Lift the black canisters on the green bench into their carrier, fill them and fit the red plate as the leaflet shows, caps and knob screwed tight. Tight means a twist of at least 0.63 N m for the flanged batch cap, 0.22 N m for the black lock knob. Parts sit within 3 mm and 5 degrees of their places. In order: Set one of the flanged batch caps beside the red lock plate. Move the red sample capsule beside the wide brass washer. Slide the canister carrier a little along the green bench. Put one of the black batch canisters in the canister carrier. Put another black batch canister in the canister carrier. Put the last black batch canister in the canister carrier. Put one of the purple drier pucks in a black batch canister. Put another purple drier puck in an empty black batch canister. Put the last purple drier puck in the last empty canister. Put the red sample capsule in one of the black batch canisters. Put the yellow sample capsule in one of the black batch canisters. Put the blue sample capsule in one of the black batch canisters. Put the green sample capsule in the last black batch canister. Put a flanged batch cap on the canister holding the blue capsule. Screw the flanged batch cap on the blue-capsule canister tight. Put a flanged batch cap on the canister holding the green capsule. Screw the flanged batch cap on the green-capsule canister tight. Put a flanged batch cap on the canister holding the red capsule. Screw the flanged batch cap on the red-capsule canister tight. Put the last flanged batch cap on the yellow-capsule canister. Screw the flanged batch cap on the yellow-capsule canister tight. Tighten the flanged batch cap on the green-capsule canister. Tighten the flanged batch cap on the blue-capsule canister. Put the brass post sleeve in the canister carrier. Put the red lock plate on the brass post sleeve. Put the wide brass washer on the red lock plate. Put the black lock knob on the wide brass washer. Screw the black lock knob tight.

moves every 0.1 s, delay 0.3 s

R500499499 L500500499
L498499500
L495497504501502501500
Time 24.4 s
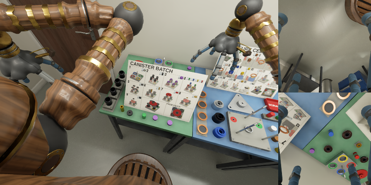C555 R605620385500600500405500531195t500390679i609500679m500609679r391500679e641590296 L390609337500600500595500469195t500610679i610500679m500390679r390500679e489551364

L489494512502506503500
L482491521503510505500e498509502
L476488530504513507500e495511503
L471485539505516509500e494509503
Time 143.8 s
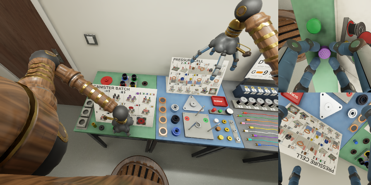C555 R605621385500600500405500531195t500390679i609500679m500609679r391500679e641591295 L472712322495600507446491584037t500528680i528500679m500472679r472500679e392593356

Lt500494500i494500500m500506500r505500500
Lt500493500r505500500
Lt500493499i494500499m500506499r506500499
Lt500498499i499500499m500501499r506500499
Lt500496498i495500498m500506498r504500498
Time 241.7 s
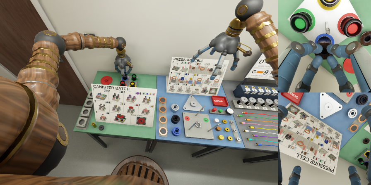C555 R605620385500600500405500531195t500390679i609500679m500609679r391500679e641590295 L467692437500600500513500401021t500520679i521501679m500480679r479500679e405576365

L501499499500454500500e508502503
L501501499500454500500
L500502499500454500500e507503502
L500504498500466500500
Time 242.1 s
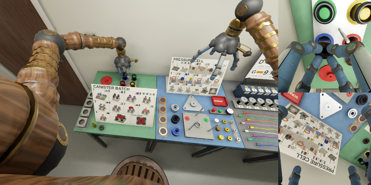C555 R605620385500600500405500531195t500390679i609500679m500609679r391500679e641590295 L467692437499600500575500434021t500520679i521501679m500480679r479500679e405575365

L500504499501502500500i500499500
L500506498501534500500e505509501
L500506498500546500500e506508501
L500506498500548500500t500502501i500501501m501498501r499499501e505510501
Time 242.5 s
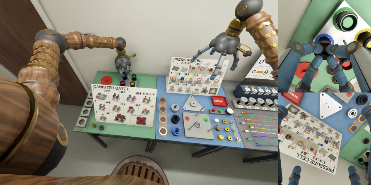C555 R605620385500600500405500531195t500390679i609500679m500609679r391500679e641590295 L467692437500600500594500467019t500519678i520500678m500480678r480501678e405575366

L500506498500548500500e505509501
L499505498500548500500t500504502i501501502r498498502e506508502
L499505498500548501500i502502502m502497502e504508500
L499506498500548501500t500504502i503503502e504509500
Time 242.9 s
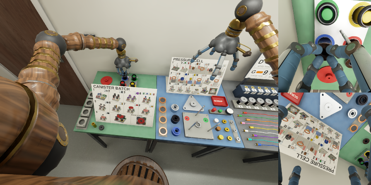C555 R605620385500600500405500531195t500390679i609500679m500609679r391500679e641591296 L467693438500600500551500414017t500518678i519498678m499481678r481501678e405576366

L499506498500549500500t500504502r497497502e506508502
L499506498500549500500i504503502m501497502e505508501
L499506498500548500500m501496502e505509501
L499506498500548501500t500504503i505503502r496497502e504509500
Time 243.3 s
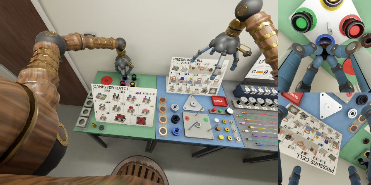C555 R605620385500600500405500531195t500390679i609500679m500609679r391500679e641590296 L467692438500600500481500402019t500519678i518499678m500481678r481501678e405576366

L499505498500548501500r496496502e505507501
L499503498500548500500i505503502r496497502e504506501
L500499498497537505500t500510502i510502502m502491502r491498502
L501492499494518515500t500517501i516501501m501484501r484499501
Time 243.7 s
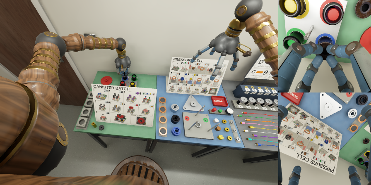C555 R605620385500600500405500531195t500390679i609500679m500609679r391500679e641590296 L467692438500600500421500439020t500519679i520500679m500480679r480499679e405577366

L504490499494505516500t500517499i518499499m501478499r483501499
L504492499497501509500t500514499i515498499m500479499r484502499
L501500498t500508499m499490499r490502499
L499508498t500503499m499498500
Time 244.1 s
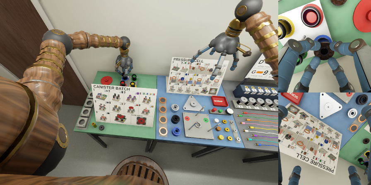C555 R605620385500600500405500531195t500390679i609500679m500609679r391500679e641590295 L467690437485599495406484469050t500535680i534502680m501466680r467498680e416575368

L499512498
L499511499e512508502
L500507499t500495500i494500500m500505500r505500500e509505501
Lm500505500
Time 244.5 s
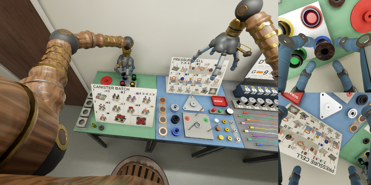C555 R605620384500600500405500531195t500390679i609500679m500609679r391500679e641591295 L467693437482598494407481470067t500543679i543500679m500456679r457500679e418577369

Lt500495500i494500500m500505500r505500500
Lt500495500i494500500m500505500r505500500
Lt500495500i494500500m500505500r505500500
Lt500495500i494500500m500505500r501500500
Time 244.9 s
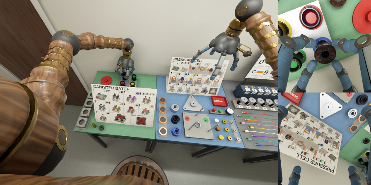C555 R605620384500600500405500531195t500390679i609500679m500609679r391500679e641590295 L467695437482598494407481470057t500538679i538500679m500461679r462500679e419578369

Lt500495500i493500499m500505500
Lt500498500i499500499m500501500
Lt500492496i485500493m500513494r516500494
Lt500483491i473499486m500526486r529500486
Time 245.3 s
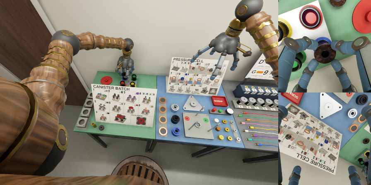C555 R605620385500600500405500531195t500390679i609500679m500609679r391500679e641590295 L467695437482598494407481470047t500532679i533500680m500466680r462500680e419577369

Lt500478487i464499479m500535480r537500480
Lm500532482
Lm500531483
Lm500530483r534499481
hold
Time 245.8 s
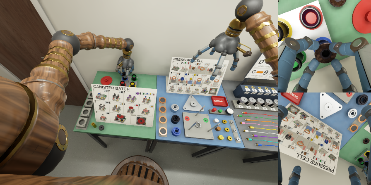C555 R605620385500600500405500531195t500390679i609500679m500609679r391500679e641590295 L467695437482598494407481470038t500528677i531502679m500469677r465501678e419578369

Lr534499482
hold
L499500499
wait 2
L497504498
L495508497
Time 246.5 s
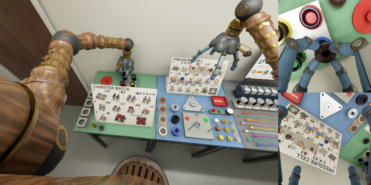C555 R605620385500600500405500531195t500390679i609500679m500609679r391500679e641590295 L467695437482598494407481470038t500527677i531502679m500469677r465501678e419578369

L494512496
L494516496
L493520496
L492523496
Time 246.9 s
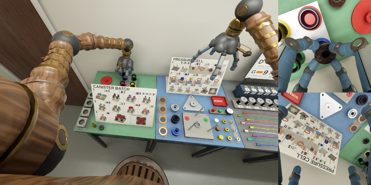C555 R605620385500600500405500531195t500390679i609500679m500609679r391500679e641591296 L466695437481598494407480470037t500527676i531501678m500470677r465500678e418578370

L492523496
hold
hold
hold
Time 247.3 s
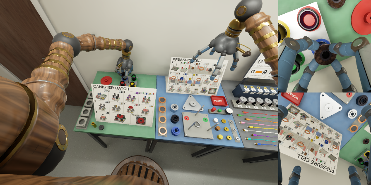C555 R605621386500600500405500531195t500390679i609500679m500609679r391500679e640591297 L465696438481598495407480470036t500526675i531501678m500471676r465500678e418580371

L493522496500508498500t500484492
L493521496500516498500
L493521497499519498500e497508498
L493521497499520498500
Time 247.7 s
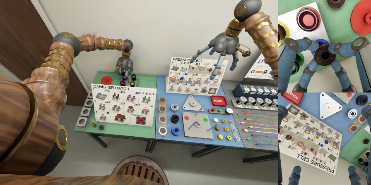C555 R605621386500600500405500531195t500390679i609500679m500609679r391500679e640591297 L465696438480598496406480474036t500525674i531499678m500469676r465499678e418579371

L493521498499520498500
L493520499499520498500
L493520499499520498500
L493520500498520497500t500485494i469505482r537499480e493508496
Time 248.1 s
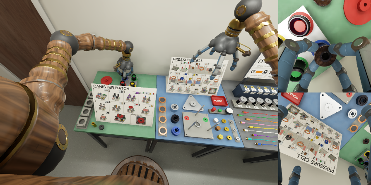C555 R605620386500600500405500531195t500390679i609500679m500609679r391500679e640590298 L464696438479598502402479501037t500525673i529496678m496469676r464501679e416577371

L493520500498516497500
L494520500499511498500
L495520500499510497500
L495519500498509497500
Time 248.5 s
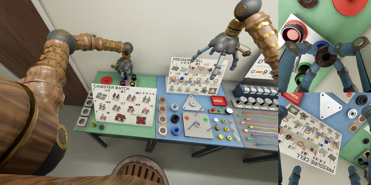C555 R605620386500600500405500531195t500390679i609500679m500609679r391500679e640591298 L464697439480598506405479524037t500524672i526491677m492468677r462505680e414576371

L495519500498509497500
L495519501498510497500
L495519501498515497500
L495519501498519497500
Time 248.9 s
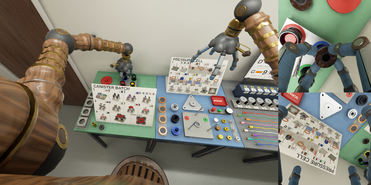C555 R605620386500600500405500531195t500390679i609500679m500609679r391500679e640591298 L464697439480598508408478533037t500524672i525490676m491468676r462505680e413576370

L496519501498517497500e496510498
L496519501497512497500
L497519501497510497500
L497519501497511497500
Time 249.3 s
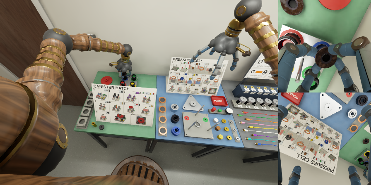C555 R605620386500600500405500531195t500390679i609500679m500609679r391500679e640591298 L464697439481597512416477549037t500524672i524488676m488468676r462507680e412574370

L497519501497511497500
L497519501497510497500
hold
hold
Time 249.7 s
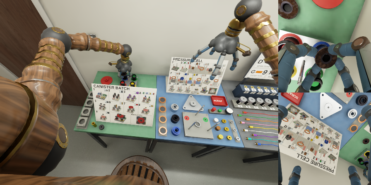C555 R605620386500600500405500531195t500390679i609500679m500609679r391500679e640590298 L464697439482597514421477557037t500524672i523488676m487467676r462508680e411574370

L501512499497496497500
L504506499497488497500
L507500498497486497500e509503502
L508495497498487497500t500489496i478504487m504525488r529496486
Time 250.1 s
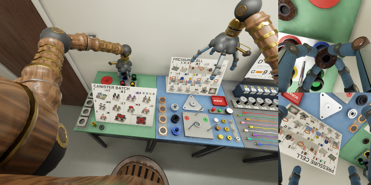C555 R605620386500600500405500531195t500390679i609500679m500609679r391500679e641590298 L464697439482597514420477556037t500524672i524490676m489467677r462508680e411574369

L506494497498493497500t500496498i490500495m499508496r509499496
Lt500500498i497496498m496499499r498502500
Lt500500498i497497498m496498499r497502500
L503496496499500498500t500501499i498498498m497498499r498501500
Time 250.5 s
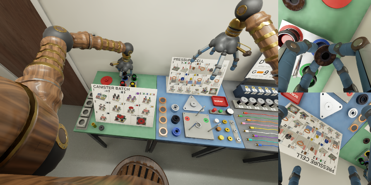C555 R605620384500600500405500531195t500390679i609500679m500609679r391500679e641590294 L466696437481598509411479540038t500525674i529494679m496468678r464505680e414573367

Lt500502500i500500498m498498499r498500499
Lt500507502i506502499m500495500r495498499
Lt500510504i514505500m505495501r497496499
Lt500510505i515506501m507495502r499495500
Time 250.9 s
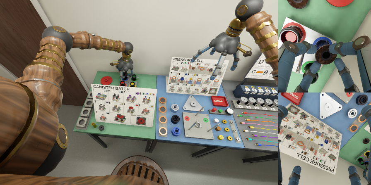C555 R605620384500600500405500531195t500390679i609500679m500609679r391500679e641590295 L467695437483598508411481541042t500527672i529491678m491465677r460507680e413573368

Lt500507504i511508501m506497501r501495500
L500499499500497500500t500505502i503505501m504498501
L500494499500479500500t500503501i498502500
L500491500500461500500i497500500e515507503
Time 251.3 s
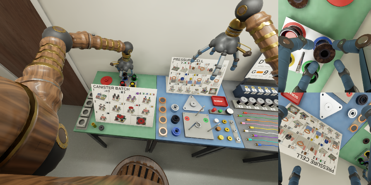C555 R605620384500600500405500531195t500390679i609500679m500609679r391500679e641590295 L467695436483598508411481541059t500538678i544498678m498459678r457502679e413573368

L500496501500454500500e521510505
L501503501500456500500e521515504
L501505499500473500500
L499505498t500498500i498500500m500503500r504500499
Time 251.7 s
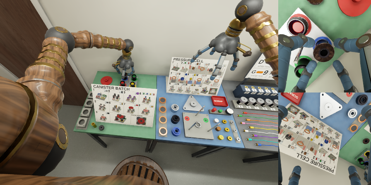C555 R605620385500600500405500531195t500390679i609500679m500609679r391500679e641590295 L467693437481598499402481493063t500541678i542500678m500458679r458500679e416574369

Lt500496500i496500500m500505500r506500499
hold
L500499499500500500500t500496500i496500500m500505500r505500500
Lt500496500i496500500m500505500r504500500
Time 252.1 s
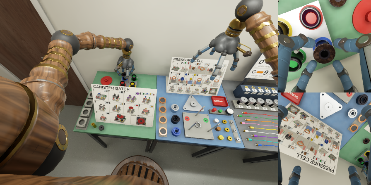C555 R605620384500600500405500531195t500390679i609500679m500609679r391500679e641590295 L467695436482598494407481470059t500539679i540500678m500461679r460500679e418577369

Lt500496500i496500500m500500499r504500500
Lt500496500i496500500m500499499r499499500
Lt500496500i501500500r499499500
Lt500496500
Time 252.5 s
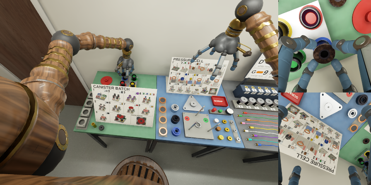C555 R605620384500600500405500531195t500390679i609500679m500609679r391500679e641591295 L467695437482598494407481470051t500534678i536500679m500464679r465501679e419578369

Lt500497498i493500497m500506498r508500497
Lt500494496i487500495m500512495r513500495
L501499499t500496498i491500497m500509497r509500497
Lt500497499i491500497m500508497r509499497
Li490499496m500508497r510499496
Lt500498499i488499496m500509497r512499496
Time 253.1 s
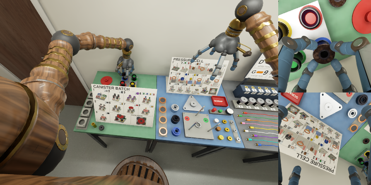C555 R605620385500600500405500531195t500390679i609500679m500609679r391500679e641591295 L467695437482598494407481470043t500528676i534500678m500465677r466501678e419578369

Lt500497499i487499495m500510496r513499495
Lt500496498i486499494m500511495r514498494
Li485499494m500512495r515498494
Lt500495497i484499493m501513494r516498493
L500500498t500494497i483499493m501514494r517498492
L498504498t500493497i482499492m500515493r518498492
L496508497i481499492m500516493r519498492
L494512496t500492496i479499491m500517492r520498491
L493516496500500500500t500492496i478499490m501519492r521498490
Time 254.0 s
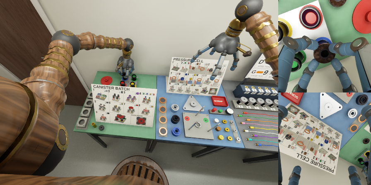C555 R605620384500600500405500531195t500390679i609500679m500609679r391500679e641590295 L467695437482598494407481470040t500526676i534501678m500467677r466502678e419578369

L493519496t500492496m501520491r523498489
L493522496t500492497i476500489m501521491r524499489
L493522496t500491497i475500488m501522490r525499488
L494522496
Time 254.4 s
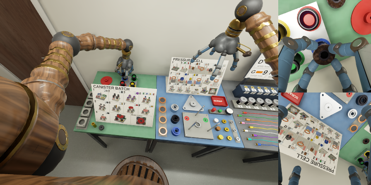C555 R605620385500600500405500531195t500390679i609500679m500609679r391500679e641591296 L465696438481598495407480469038t500524674i533500678m499467677r466501678e418579370

Lt500490497i473500487m501524489r527499487
Lt500490496i472500486m501525488r528499486
L494522496500502498500
L494522496500508498500t500488496i470500485m501527487r530500485
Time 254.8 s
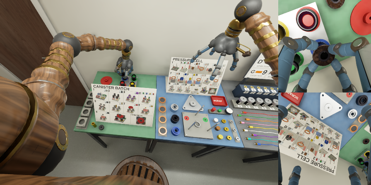C555 R605621386500600500405500531195t500390679i609500679m500609679r391500679e640591297 L464696438480598495407480469038t500524673i533500678m499467677r467501678e418580371

L494521496499515498500t500488495i470500484m501528486r531500484e498509498
L494521496499519498500t500487495i469500483m502529485r532499483e497508498
L494521497500520498500t500486494i469501483r534497481e495509498
L494521497500520498500e495508498
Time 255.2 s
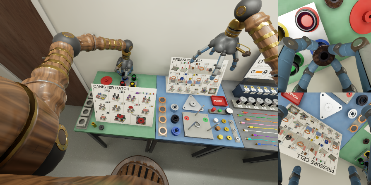C555 R605621386500600500405500531195t500390679i609500679m500609679r391500679e640591297 L464696438480598496405480477037t500524673i532500677m497467676r466502678e418579371

L494521498499521498500e496510498
L494521499499521498500
L495521498499520498500
L495521498499515498500
